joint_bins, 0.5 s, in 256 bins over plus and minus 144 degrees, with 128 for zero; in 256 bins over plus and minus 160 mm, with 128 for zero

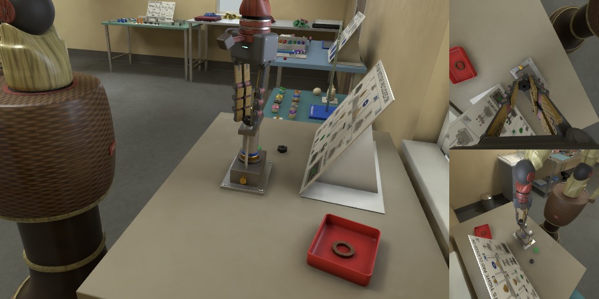R joints 19 15 31 87 0 46 -61, 578 -186 993, 0 0 -100, -67 74 0, 27. Torso joints 256. Base. Camera 495 -913 1263, 4 89 -44, 100 -3 3

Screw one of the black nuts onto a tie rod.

128 128 128 128 128 128 185 36 128 128 128 128
